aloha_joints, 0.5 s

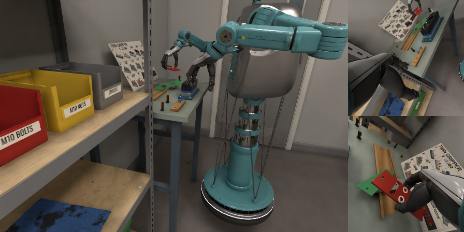R joints 44 44 -36 112 54 -75 10, 498 -197 971, 0 0 -100, 82 57 0, 52, tips 15 13 125, 24 80 126, 7 80 125. L joints 115 119 -112 136 93 -58 -22, 289 378 1003, 0 0 -100, -80 60 0, 70, tips 15 -4 124, 21 -89 125, 4 -89 125. Torso joints 341. Base. Camera 289 1226 1210, 11 -92 -37, -99 -13 3
[2.000, 2.080, -1.961, 2.380, 1.619, -1.007, -0.382, 0.73, 0.015, -0.004, 0.124, 0.021, -0.089, 0.125, 0.004, -0.089, 0.125, 0.772, 0.767, -0.637, 1.949, 0.947, -1.313, 0.172, 0.54, 0.015, 0.013, 0.125, 0.024, 0.080, 0.126, 0.007, 0.080, 0.125, 0.341, 0.000, 0.000, 0.000]

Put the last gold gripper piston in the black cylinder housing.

[2.000, 2.081, -1.961, 2.381, 1.619, -1.007, -0.382, 0.73, 0.015, -0.005, 0.124, 0.021, -0.089, 0.125, 0.004, -0.090, 0.125, 0.757, 0.733, -0.654, 2.068, 0.765, -1.434, 0.454, 0.39, 0.015, 0.020, 0.124, 0.023, 0.077, 0.125, 0.006, 0.077, 0.125, 0.341, 0.000, 0.000, 0.000]
